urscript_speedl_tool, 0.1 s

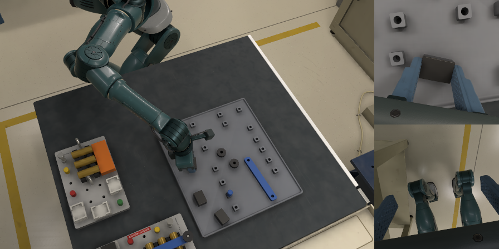R -601 806 889, 0 100 0, -63 0 77, 110. L 55 1005 449, 26 96 2, 7 0 -100, 39. Base. Camera 1034, 4 86 51, 100 -4 0

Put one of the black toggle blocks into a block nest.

speedl(in_tool([0.000, 0.000, 0.000, 0.00, 0.00, 0.00]), a=5) # right
rq_move(0) # right
speedl(in_tool([0.025, -0.001, -0.089, 0.00, 0.00, 0.00]), a=5) # left
rq_move(255) # left
set_base([0.000, 0.000, 0.00])
